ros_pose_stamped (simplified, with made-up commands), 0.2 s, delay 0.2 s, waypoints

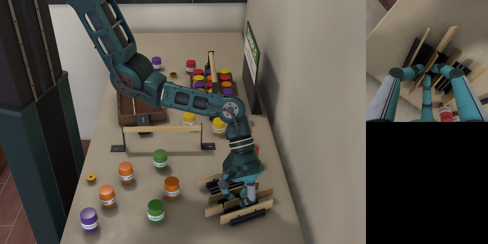R 519 -65 874, 0 0 -100, -65 76 0, 18, tips 0 -17 153, 15 9 153, -15 9 153. Base. Camera 608 -783 1632, -26 77 -59, 95 31 -1
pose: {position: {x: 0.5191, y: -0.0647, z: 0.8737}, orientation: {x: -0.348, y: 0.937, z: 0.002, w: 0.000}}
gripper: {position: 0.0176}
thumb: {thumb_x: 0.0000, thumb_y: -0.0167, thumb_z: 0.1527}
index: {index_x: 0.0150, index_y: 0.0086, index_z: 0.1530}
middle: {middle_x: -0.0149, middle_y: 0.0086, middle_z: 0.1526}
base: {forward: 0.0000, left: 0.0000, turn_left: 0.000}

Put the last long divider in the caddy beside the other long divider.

pose: {position: {x: 0.5191, y: -0.0647, z: 0.8739}, orientation: {x: -0.348, y: 0.937, z: 0.001, w: 0.000}}
gripper: {position: 0.0000}
thumb: {thumb_x: 0.0000, thumb_y: -0.0074, thumb_z: 0.1529}
index: {index_x: 0.0067, index_y: 0.0039, index_z: 0.1526}
middle: {middle_x: -0.0086, middle_y: 0.0043, middle_z: 0.1525}
base: {forward: 0.0002, left: 0.0000, turn_left: 0.000}
